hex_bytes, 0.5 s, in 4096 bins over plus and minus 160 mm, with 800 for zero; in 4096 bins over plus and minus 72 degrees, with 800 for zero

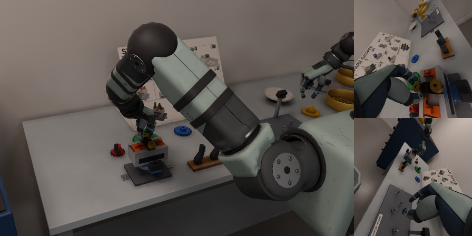R 464 502 1050, 1 100 0, -100 1 -4, 10, tips 12 23 104, 12 56 105, 5 37 62, -8 34 55. L -59 580 882, 1 100 1, -42 1 -91, 28, tips 13 -19 105, 20 -60 105, 5 -59 105, -9 -34 55. Base. Camera 1520, 3 51 86, 100 -6 0

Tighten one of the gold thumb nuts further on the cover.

8057FE7FD800800800DF98008008008008008008008008008008008008048037FD800800800CB27F57B77FE800856801808856804800800800800800800
